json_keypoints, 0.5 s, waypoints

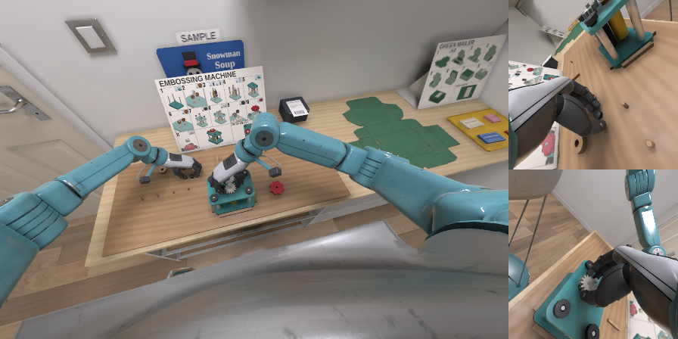R 360 -2 147, 0 2 -100, -5 100 2, 30, tips 15 24 124, 24 68 125, 6 69 125. L 515 150 24, 0 0 -100, -12 99 0, 27, tips 15 -26 124, 24 -68 126, 6 -68 125. Base. Camera 112 -17 622, 52 -13 -85, -24 -97 0
{"right": {"points": [360.1, -4.7, 266.5, 361.0, -27.2, 146.1, 358.5, 22.5, 147.0], "thumb": [15.3, 24.0, 124.2], "index": [24.4, 68.4, 125.1], "middle": [5.7, 68.9, 124.9]}, "left": {"points": [514.6, 149.6, 143.9, 512.1, 173.2, 23.9, 517.6, 126.4, 23.8], "thumb": [15.2, -25.7, 124.4], "index": [23.5, -67.9, 125.5], "middle": [6.2, -67.9, 125.3]}, "base": [0.0, 0.0, 0.000]}

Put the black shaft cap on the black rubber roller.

{"right": {"points": [362.1, -5.1, 260.5, 362.8, -20.4, 140.2, 360.6, 14.8, 140.9], "thumb": [16.4, 37.7, 121.1], "index": [22.6, 62.4, 123.3], "middle": [6.4, 62.7, 123.1]}, "left": {"points": [514.7, 149.5, 144.8, 511.5, 173.2, 24.8, 517.4, 126.0, 24.8], "thumb": [15.3, -25.5, 124.4], "index": [23.9, -68.2, 125.7], "middle": [6.1, -67.9, 125.5]}, "base": [0.0, -0.1, 0.000]}
